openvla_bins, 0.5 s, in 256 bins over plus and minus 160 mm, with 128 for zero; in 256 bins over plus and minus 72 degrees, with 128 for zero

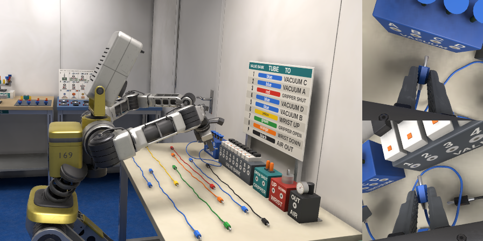R 136 121 1682, 33 73 60, 20 56 -80, 15. L 93 93 1816, 28 91 32, 37 20 -91, 15. Base. Camera 521, 6 -98 -19

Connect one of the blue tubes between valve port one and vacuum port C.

137 146 144 130 123 128 28 140 150 131 128 133 129 29 128 128 128
